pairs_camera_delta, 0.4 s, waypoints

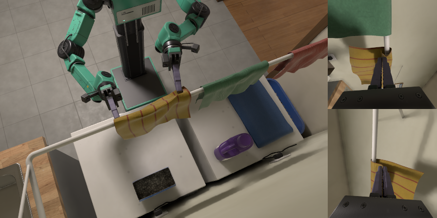R -149 29 778, 37 60 -71, 15 72 68, 2. L 49 -62 786, 12 91 -39, 4 -40 -92, 3. Camera 2245, 6 -34 -94

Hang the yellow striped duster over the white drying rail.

R: position x=+3 y=+13 z=+21 rotation rx=-4.5 ry=+1.5 rz=-0.8 grip=-2 | L: position x=+1 y=+6 z=+13 rotation rx=+1.6 ry=-0.3 rz=+0.2 grip=-3
